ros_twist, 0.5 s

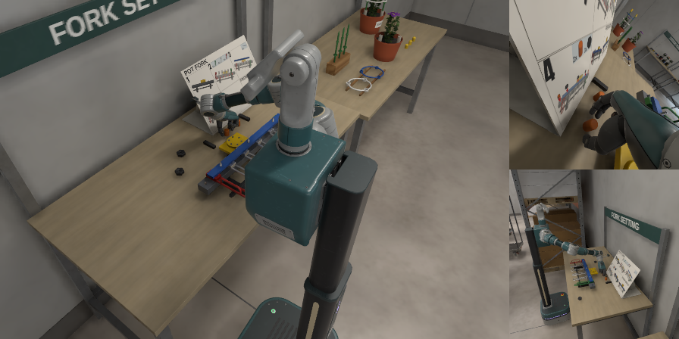R 579 -451 25, -1 0 -100, -9 -100 0, 39, tips 15 19 124, 23 74 125, 6 74 125, -10 40 67, -21 39 60. Base. Camera -218 601 1074, 38 -61 -70, -85 -53 0

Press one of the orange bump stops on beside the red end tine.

twist: {linear: {x: 0.000, y: 0.000, z: 0.000}, angular: {x: 0.00, y: 0.00, z: 0.00}}
gripper: {position: 0.026}
thumb: {thumb_x: 0.000, thumb_y: 0.014, thumb_z: -0.001}
index: {index_x: -0.002, index_y: -0.015, index_z: -0.001}
middle: {middle_x: 0.000, middle_y: -0.018, middle_z: 0.000}
ring: {ring_x: 0.000, ring_y: 0.000, ring_z: 0.000}
little: {little_x: 0.000, little_y: 0.000, little_z: 0.000}
cmd_vel: {linear: {x: 0.000, y: 0.000}, angular: {z: 0.000}}
